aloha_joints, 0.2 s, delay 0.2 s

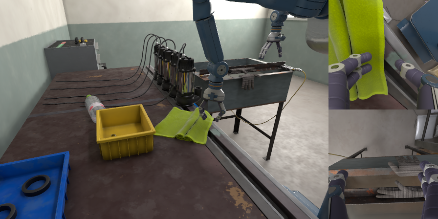R joints 117 0 66 0 -50 -90, 660 -225 246, 0 0 -100, 0 100 0, 126, tips 0 -75 146, 12 74 147, -12 74 147. L joints 111 45 120 -135 -24 140, 327 374 58, -1 6 -100, -68 -73 -3, 41, tips 0 30 146, 12 -28 147, -12 -29 146. Torso joints 827. Camera -442 830 511, 87 -26 -42, -29 -96 -2
[1.938, 0.788, 2.092, -2.350, -0.420, 2.446, 0.33, 0.000, 0.030, 0.146, 0.012, -0.028, 0.147, -0.012, -0.029, 0.146, 2.043, 0.000, 1.153, 0.000, -0.872, -1.571, 1.00, 0.000, -0.075, 0.146, 0.012, 0.074, 0.147, -0.012, 0.074, 0.147, 0.827]

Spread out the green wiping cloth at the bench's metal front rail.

[1.796, 0.677, 1.984, -2.561, -0.338, 2.732, 0.34, 0.000, 0.031, 0.146, 0.012, -0.029, 0.146, -0.012, -0.029, 0.146, 2.044, 0.000, 1.157, 0.000, -0.870, -1.571, 1.00, 0.000, -0.075, 0.146, 0.012, 0.074, 0.147, -0.012, 0.074, 0.147, 0.827]
